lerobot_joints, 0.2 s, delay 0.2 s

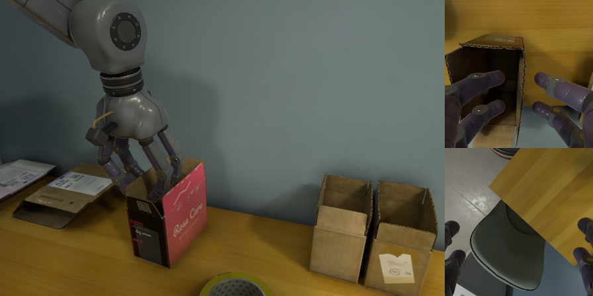R joints 110 22 -93 76 -73 99 144, 601 25 363, 0 0 -100, 0 100 0, 151, tips 22 -87 176, 22 87 176, -22 87 176, -22 -87 176. L joints 7 129 -52 99 -50 43 107, 415 668 126, 10 10 -99, -68 74 0, 38, tips 22 29 176, 22 -28 176, -22 -29 176, -22 29 176. Torso joints 580. Camera 323 141 423, 38 83 -41, 91 -42 -2
{"right_j1.pos": 109.7, "right_j2.pos": 22.0, "right_j3.pos": -92.7, "right_j4.pos": 75.6, "right_j5.pos": -73.4, "right_j6.pos": 99.1, "right_j7.pos": 144.4, "right_grip.pos": 100, "right_thumb_x.pos": 22.1, "right_thumb_y.pos": -87.4, "right_thumb_z.pos": 176.0, "right_index_x.pos": 22.1, "right_index_y.pos": 87.2, "right_index_z.pos": 176.1, "right_middle_x.pos": -22.1, "right_middle_y.pos": 87.2, "right_middle_z.pos": 176.1, "right_ring_x.pos": -22.1, "right_ring_y.pos": -87.2, "right_ring_z.pos": 176.1, "left_j1.pos": 6.5, "left_j2.pos": 129.0, "left_j3.pos": -51.9, "left_j4.pos": 99.5, "left_j5.pos": -50.2, "left_j6.pos": 42.9, "left_j7.pos": 107.0, "left_grip.pos": 25, "left_thumb_x.pos": 22.1, "left_thumb_y.pos": 28.8, "left_thumb_z.pos": 175.7, "left_index_x.pos": 22.1, "left_index_y.pos": -28.4, "left_index_z.pos": 175.7, "left_middle_x.pos": -22.1, "left_middle_y.pos": -28.6, "left_middle_z.pos": 175.7, "left_ring_x.pos": -22.1, "left_ring_y.pos": 28.9, "left_ring_z.pos": 175.6, "t1.pos": 579.6}

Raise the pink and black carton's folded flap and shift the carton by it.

{"right_j1.pos": 109.7, "right_j2.pos": 22.0, "right_j3.pos": -92.7, "right_j4.pos": 75.5, "right_j5.pos": -73.4, "right_j6.pos": 99.1, "right_j7.pos": 144.4, "right_grip.pos": 100, "right_thumb_x.pos": 22.1, "right_thumb_y.pos": -87.4, "right_thumb_z.pos": 176.0, "right_index_x.pos": 22.1, "right_index_y.pos": 87.2, "right_index_z.pos": 176.1, "right_middle_x.pos": -22.1, "right_middle_y.pos": 87.2, "right_middle_z.pos": 176.1, "right_ring_x.pos": -22.1, "right_ring_y.pos": -87.2, "right_ring_z.pos": 176.1, "left_j1.pos": 9.8, "left_j2.pos": 132.9, "left_j3.pos": -51.6, "left_j4.pos": 100.1, "left_j5.pos": -47.9, "left_j6.pos": 47.3, "left_j7.pos": 105.4, "left_grip.pos": 26, "left_thumb_x.pos": 22.1, "left_thumb_y.pos": 29.0, "left_thumb_z.pos": 175.7, "left_index_x.pos": 22.1, "left_index_y.pos": -29.4, "left_index_z.pos": 176.3, "left_middle_x.pos": -22.1, "left_middle_y.pos": -29.3, "left_middle_z.pos": 176.1, "left_ring_x.pos": -22.1, "left_ring_y.pos": 29.5, "left_ring_z.pos": 175.8, "t1.pos": 579.7}
